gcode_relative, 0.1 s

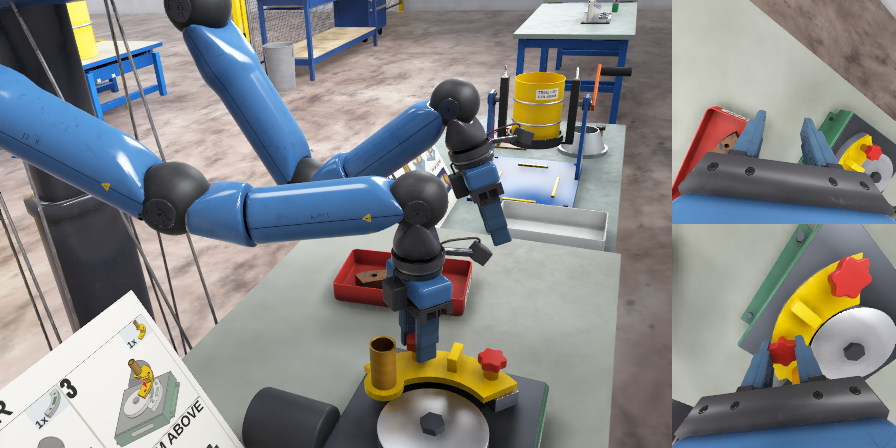R 595 133 120, 0 0 -100, 91 -41 0, 32. L 577 381 187, 32 10 -94, 64 -76 13, 50. Base. Camera 981 -409 657, -62 64 -46, 74 67 -7

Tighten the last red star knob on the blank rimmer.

T1 G91 G1 X0.0 Y0.0 Z0.0 A0.0 B0.0 C-0.4 S43.8
